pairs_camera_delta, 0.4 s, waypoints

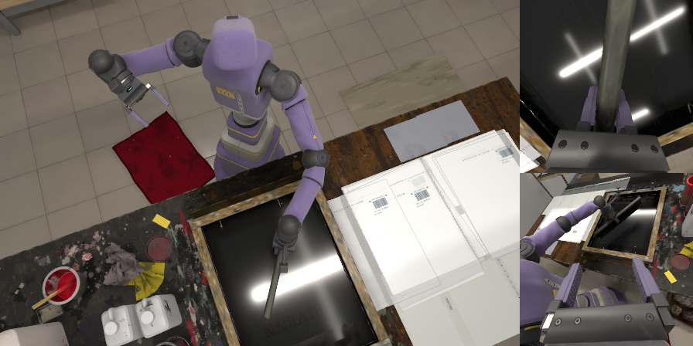R -280 -161 960, 69 68 23, -70 71 -2, 68. L 72 262 1194, -8 61 79, -97 -23 7, 22. Camera 1325, 0 -31 -95

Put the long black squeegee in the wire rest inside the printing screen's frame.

R: position x=+0 y=+0 z=+1 | L: position x=-25 y=-49 z=-13 rotation rx=-0.2 ry=+4.3 rz=+14.2 grip=-22
